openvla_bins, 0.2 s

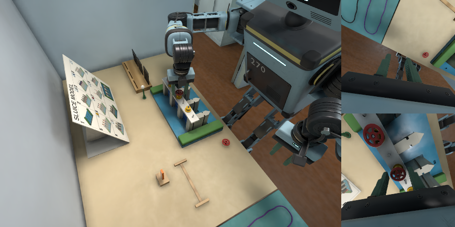R 41 -103 839, -2 61 79, 99 -12 11, 48. L 348 136 563, -1 61 80, -66 -60 45, 36. Base. Camera 757, 1 -61 -79

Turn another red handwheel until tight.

128 128 128 129 77 61 111 128 128 128 128 128 128 83 128 128 128
